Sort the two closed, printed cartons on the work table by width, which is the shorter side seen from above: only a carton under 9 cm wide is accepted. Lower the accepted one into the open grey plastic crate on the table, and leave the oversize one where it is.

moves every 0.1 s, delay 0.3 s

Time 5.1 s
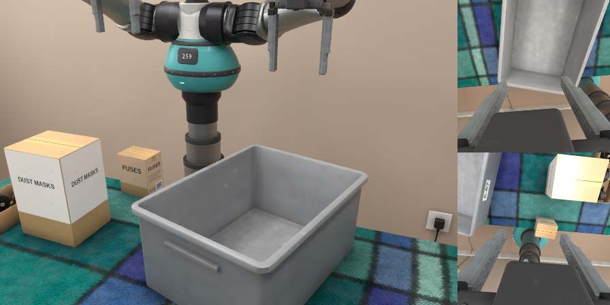C522 R439525477500600500408500539080e403495525 L529538437500600500408500539080e557508491

hold
R497500501 L497502502500501500500
R493500504 L494504506500504500500
R488500507e488495510 L488507510500506500500e506500504
R483500509e484491514 L482510514500509500500e506500505
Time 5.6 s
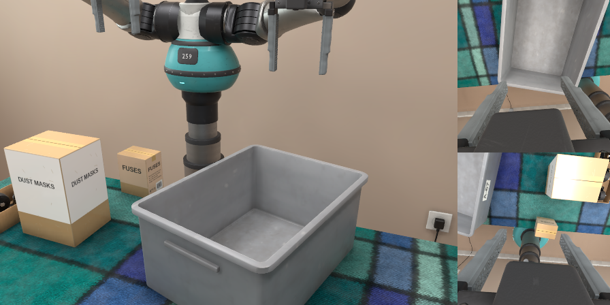C522 R439525477500600500408500539080e402495526 L529539437500600500408500539080e557508491

R477499511e481491518 L477513519500512500500e506503504
R473500512e479490522 L472516522500514500500
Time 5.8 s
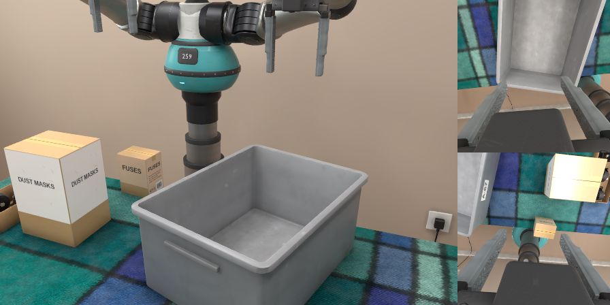C522 R436525479500600500408500539080e400494527 L527540439500600500410500543080e558508492

R470500514e479489525 L469518524500515500500
R469500516e479490527 L470517526501515501500
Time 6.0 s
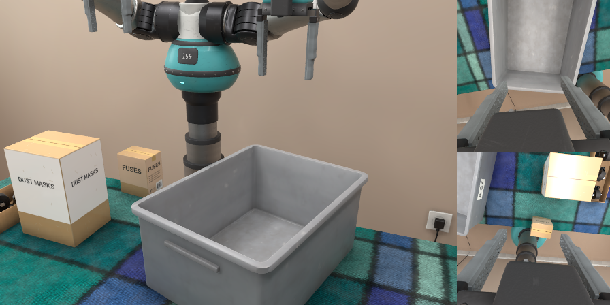C522 R432525481500600500408500539080e396492531 L522543443500600500414500551080e560508492

R469501516e481491527 L471517526501515501500
R468501515e483491528 L471517524500516500500
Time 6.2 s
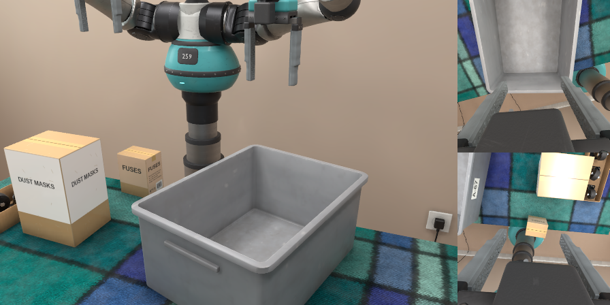C522 R425525484500600500408500539080e391490537 L515547448500600500421500561080e560510493

R468501515e483495526 L470518523500516500500
R469500517e484499524 L470519523501515501500
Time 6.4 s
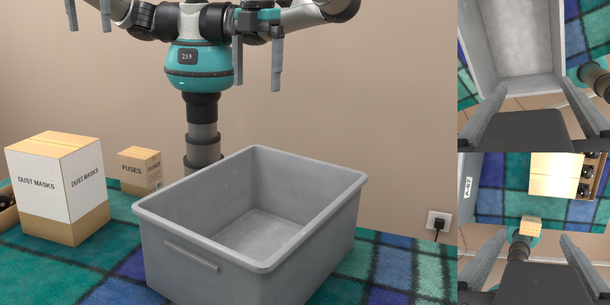C522 R419525488500600500408500539080e387488543 L509551454500600500428500569080e561511492

R469499517e486499525 L470519524501515501500
R469499516e487500523 L470518524500516500500
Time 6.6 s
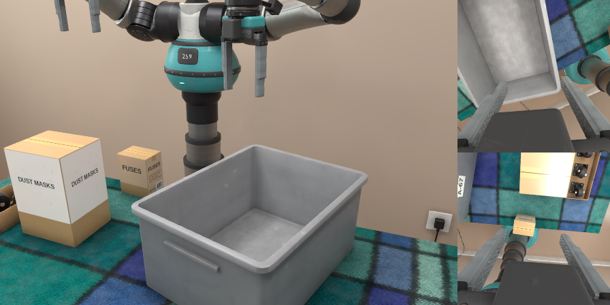C522 R412525491500600500408500539080e383487549 L502555459501600500437500578080e559511491

R469499515e487504520 L469517524500516500500
R469500514e488507517 L468518524500515500500
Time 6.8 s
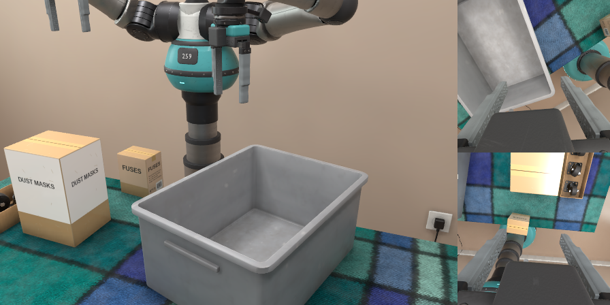C522 R405525495500600500408500539080e380487554 L496559464500600501446500584080e557512490

R469500514e489507517 L468519525500515500500
R470500515e491503520 L468519525501516501500
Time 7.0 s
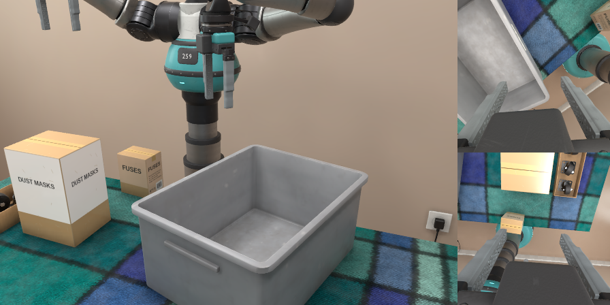C522 R398525499501600500408501539080e377487559 L489563470500600500457500590080e554511487

R469500516e492501520 L469518525501516501500e474507487
R469499516e492504518 L469517524500516500500
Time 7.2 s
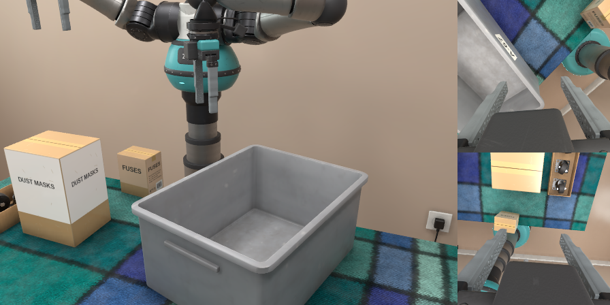C522 R391525502501600500408500539080e374489563 L482567475501600500468500595080e549512485

R472499514e493506514 L469517524500516500500
R477500511 L470517525500515501500
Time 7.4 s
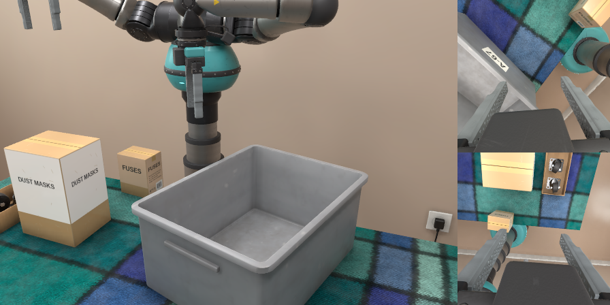C522 R385525505501600500408500539080e373489567 L476571481500600501479500598080e543513482

R483500508 L471517525500515501500
R488500506 L471517524500515500500
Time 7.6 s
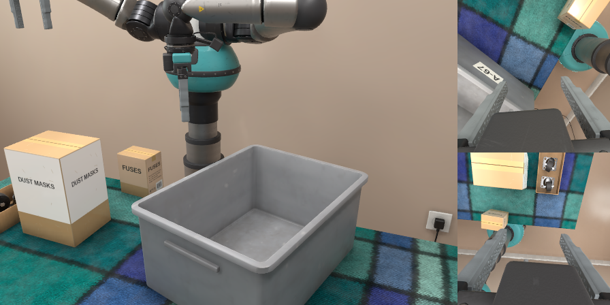C522 R378525508501600500408501539080e371491571 L469574486501600500491500600080e535514479

R492500504 L470517523500516500500
L470517523500516501500
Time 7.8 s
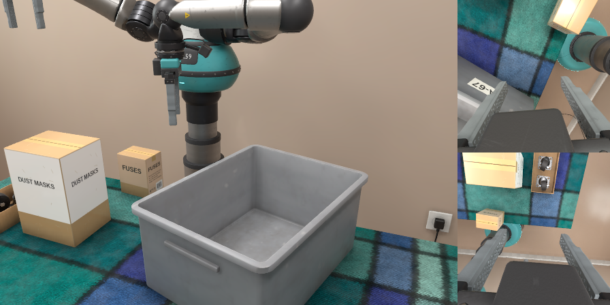C522 R375525510500600500408500539080e370492572 L463578492500600500503500600080e528515477

R500500500 L470517523500515501500
L470517523500515500500
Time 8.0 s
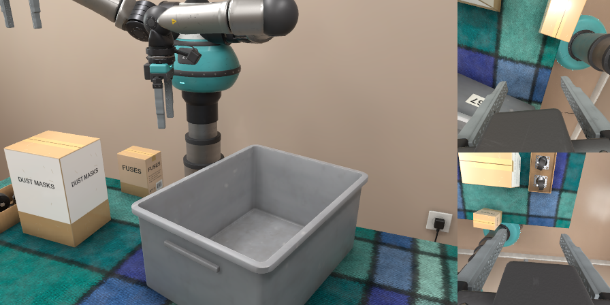C522 R373525511501600500408500539080e370492573 L456582497501600500515500599080e519517476

L472515521500514500500
L477513518500512501500
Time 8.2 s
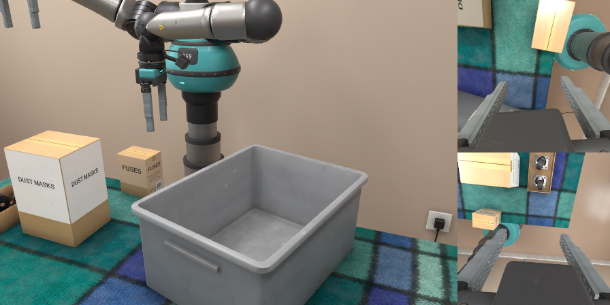C522 R373525511500600500408500539080e370492573 L449586502500600500526500596080e511519476

L483511514500509501500e477505505
R500500500 L487509511500507500500e483501504
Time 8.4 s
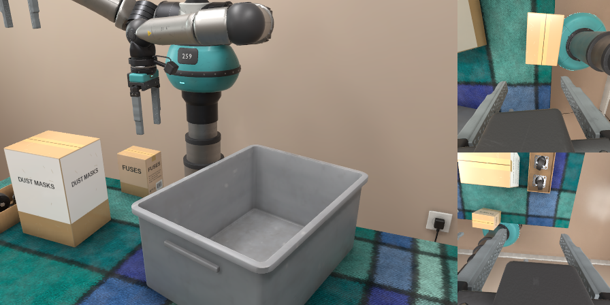C522 R372525511500600500408500539080e370492573 L443589507501600500537500593080e503521477

L491505507500505500500e489500503
Le496501501
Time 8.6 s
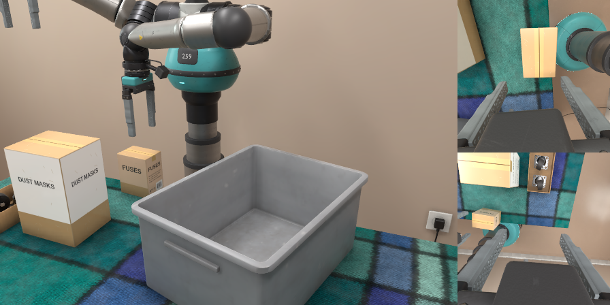C522 R373525511500600500408500539080e370492573 L439592510501600500543500590080e497523478

hold
hold
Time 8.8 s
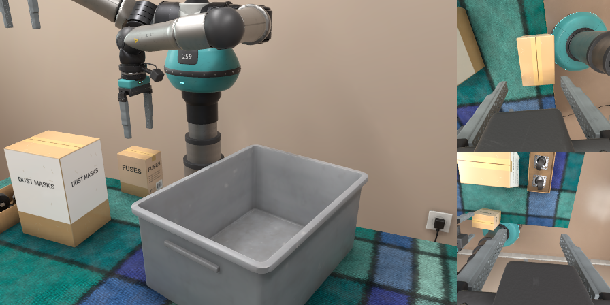C522 R372525512500600500408500540080e370493573 L437593512501600500547500588080e495523479

hold
hold
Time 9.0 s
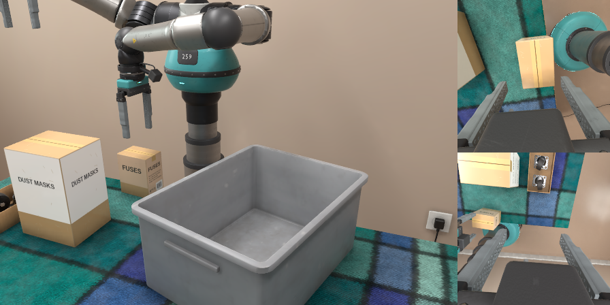C522 R373524511500600500408500539080e370492573 L437593512501600500547500588080e494523479

L500503500
L500506501
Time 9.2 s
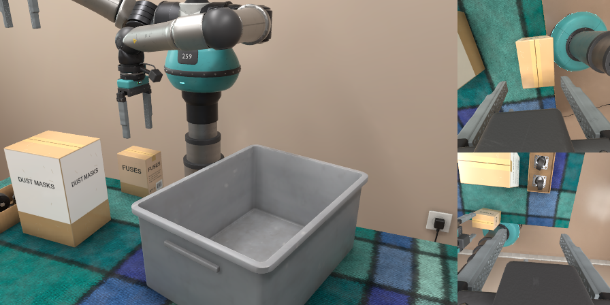C522 R372525511500600500408500539080e370492573 L437593512501600500547500588080e495523479

L499510502
L499513503
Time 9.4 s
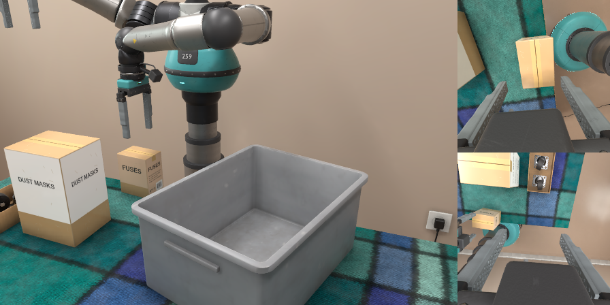C522 R372525512500600500408500539080e370492573 L437593512501600500547500588080e495523478

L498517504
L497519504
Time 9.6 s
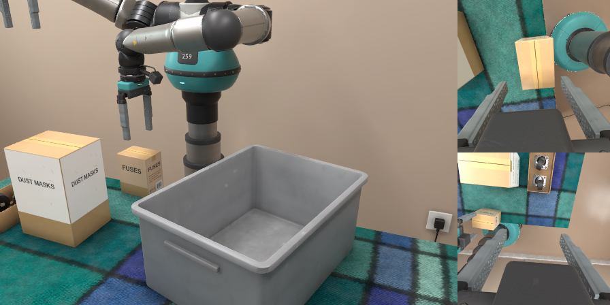C522 R372525511500600500408500539080e370492573 L437595512501600500547500588080e494524479

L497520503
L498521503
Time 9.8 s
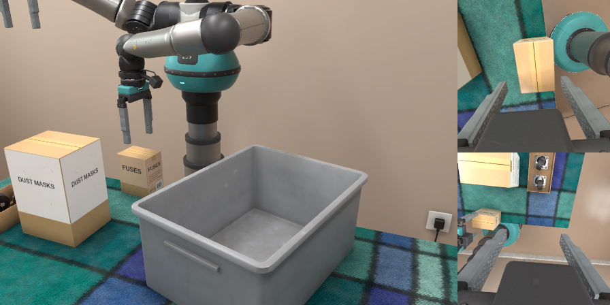C522 R372525511500600500408500539080e370492573 L437599513501600500547500588080e493527479

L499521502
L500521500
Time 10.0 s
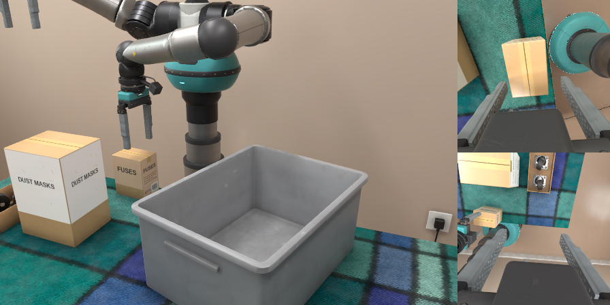C522 R372525511500600500408500539080e370492573 L436603514501600500547500588080e492529479

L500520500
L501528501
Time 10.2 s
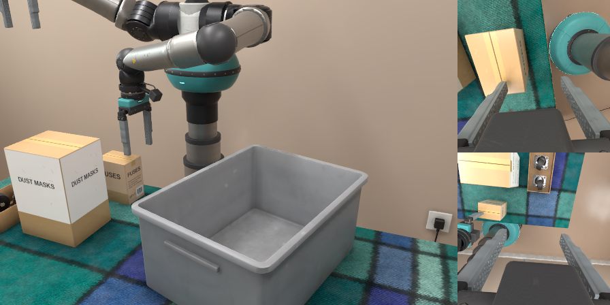C522 R372525511500600500408500539080e370492573 L436608514501600500547500588080e491532480

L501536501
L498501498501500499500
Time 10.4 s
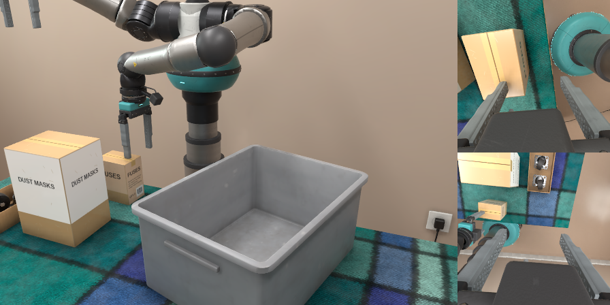C522 R373524512500600500408500539080e370492573 L436609514499600497547503588079e491533480

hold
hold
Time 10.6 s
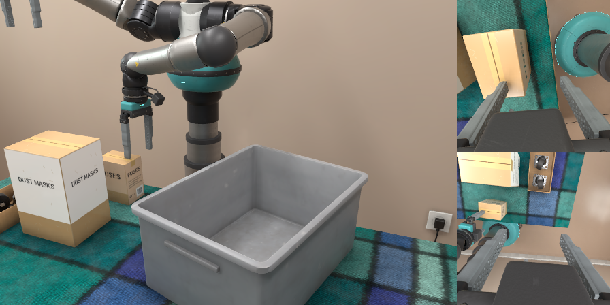C522 R373524512500600500408500539080e370492573 L436609514498600494547506588078e491532480

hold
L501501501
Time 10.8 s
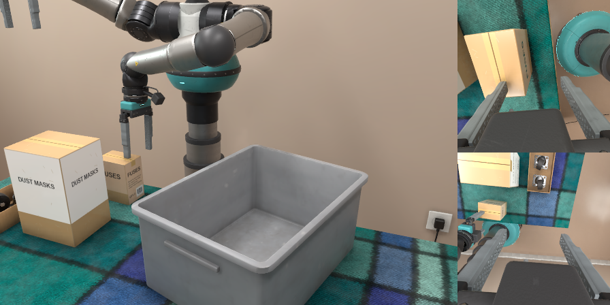C522 R372525511500600500408500540080e370493573 L435609513498600494547507588080e490532480

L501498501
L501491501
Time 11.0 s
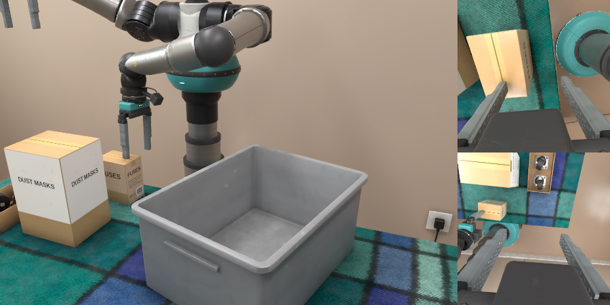C522 R373525512500600500408500539080e370492573 L435609514498600495547506588080e490532480

L499484500
L497484498501500500500
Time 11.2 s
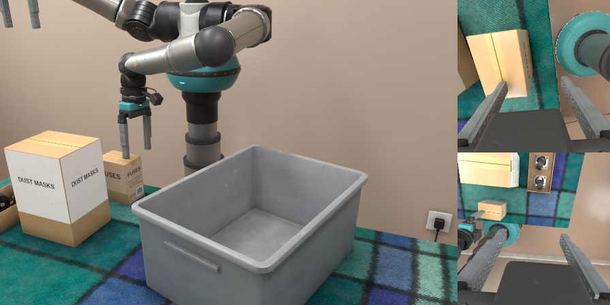C522 R372525511500600500408500539080e370492573 L435609514498600495547505588080e491532480

L495488496502499499500
L492492495502499499500
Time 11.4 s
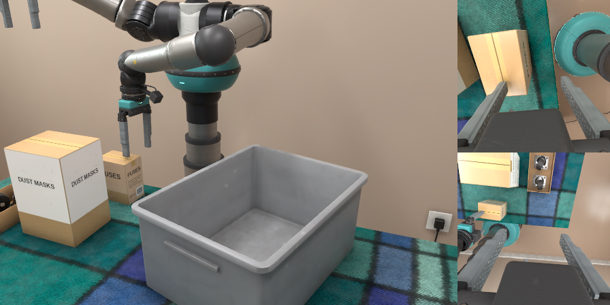C522 R372525511500600500408500539080e370492573 L435605514498600496547504588080e491531480

L489495494502499499500
L487497492502499499500
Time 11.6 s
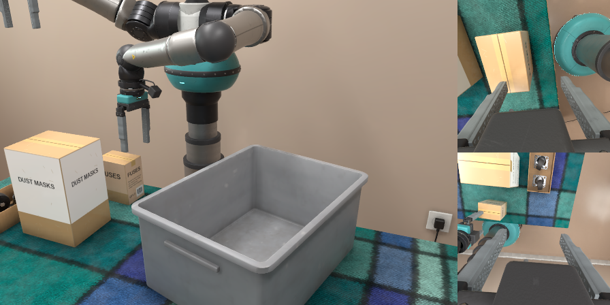C522 R372525512500600500408500539080e370492573 L434603513499600497546503589080e491529480

L487498490
L487500490501499500500
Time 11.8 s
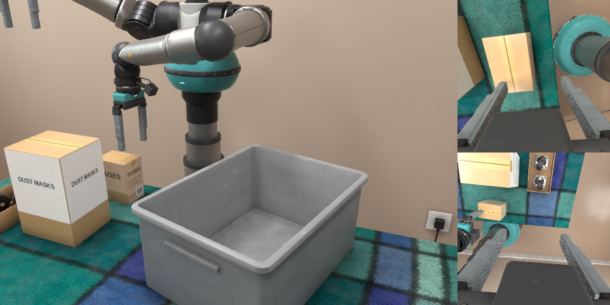C522 R372525511500600500408500539080e370492573 L431601512500600499546501589080e490529480

L487503492501499500500
L490505494501500499500
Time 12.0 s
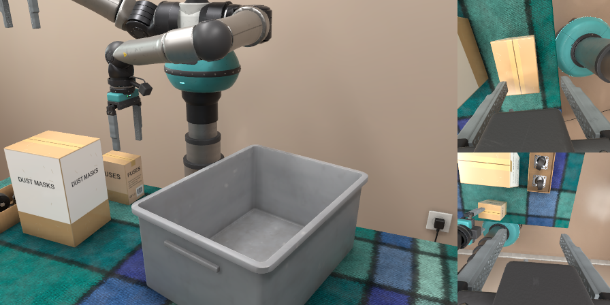C522 R372525511500600500408500539080e370492573 L429601510500600500545500589080e488529481

L493505496
hold
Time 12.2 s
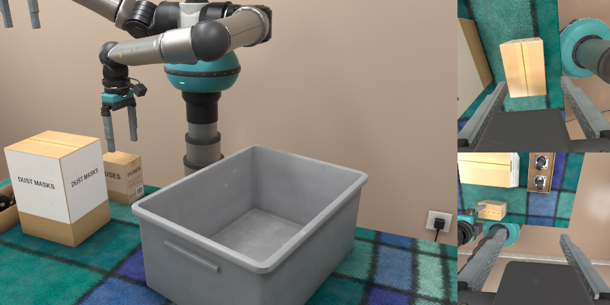C522 R372525511500600500408500539080e370492573 L426602508500600501544499590080e487530481

L499501500500500501500
L500500500
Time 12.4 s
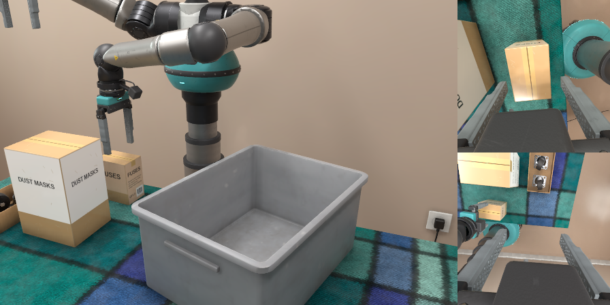C522 R372525511500600500408500539080e370492573 L424603507501600501544498590080e485531482

hold
hold
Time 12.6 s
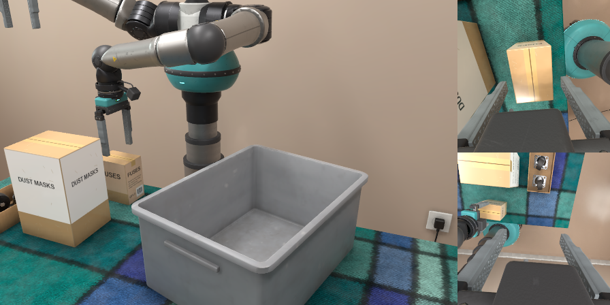C522 R372525512500600500408500539080e370492573 L424603507501600501545498590080e485531482

L500502499
L499505499
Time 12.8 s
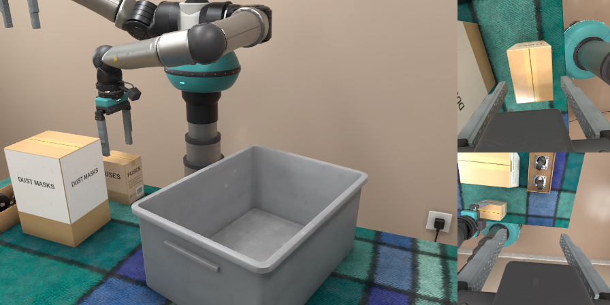C522 R372525511500600500408500539080e370492573 L424603507501600501544498590080e486531482

L499506499
L499506499499499500500
L499506499
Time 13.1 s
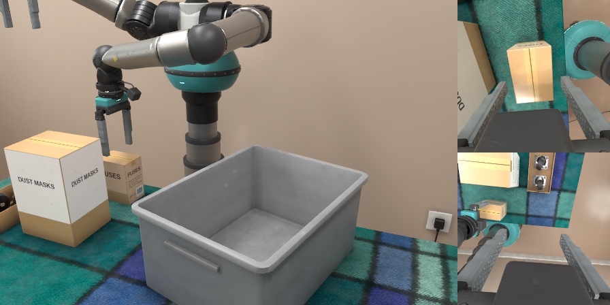C522 R372525512500600500408500539080e370492573 L424603506501600501544499590080e486532482

L499506500
L499506500
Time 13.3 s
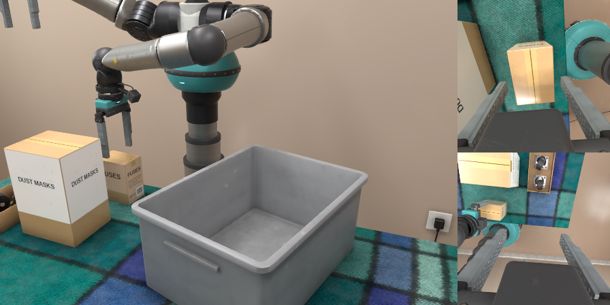C522 R372525511500600500408500539080e370492573 L424605506501600501544499590080e485532482

L500506500
L500506500
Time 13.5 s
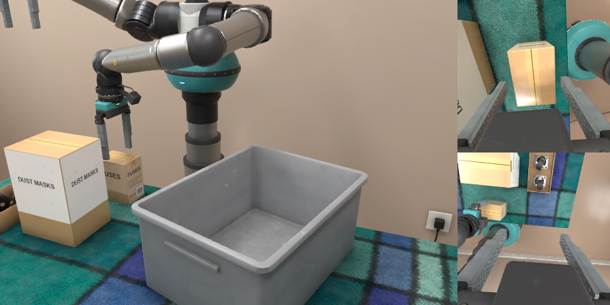C522 R372525512500600500408500539080e370492573 L423606506501600501544499590080e485533482

L500505500
L500505500
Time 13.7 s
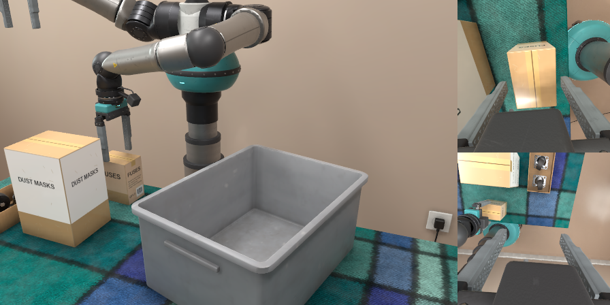C522 R372525511500600500408500539080e370492573 L423607506501600501544499590080e485534483

L500506500
L500506500
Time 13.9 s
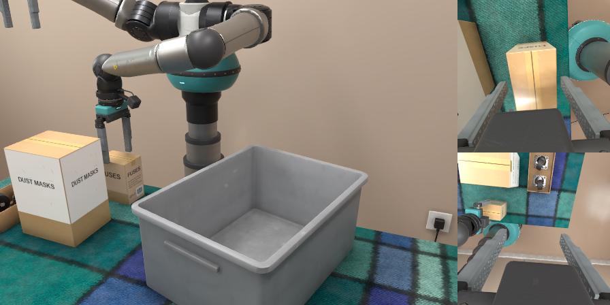C522 R372525511500600500408500539080e370492573 L423609506501600501544499590080e485534483

L500506500
L500505500
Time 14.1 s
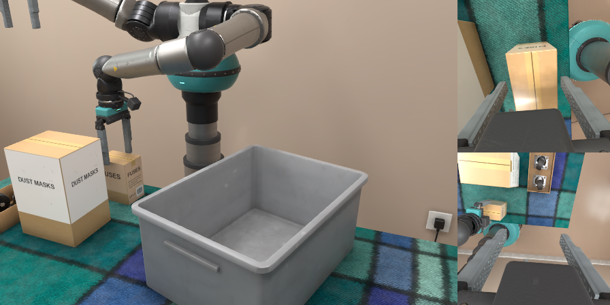C522 R372525511500600500408500539080e370492573 L423610506501600501544499590080e485535483

L500505500
L500506500
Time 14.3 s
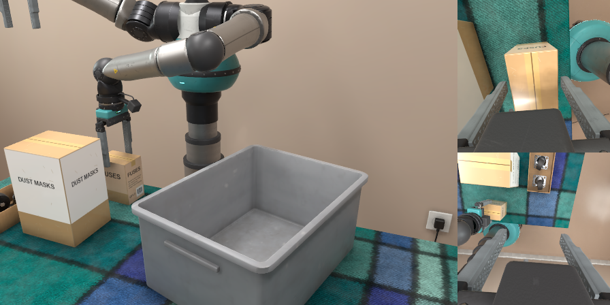C522 R372525511500600500408500539080e370492573 L423611506501600501544499590080e485536483

L500506500
L500506500
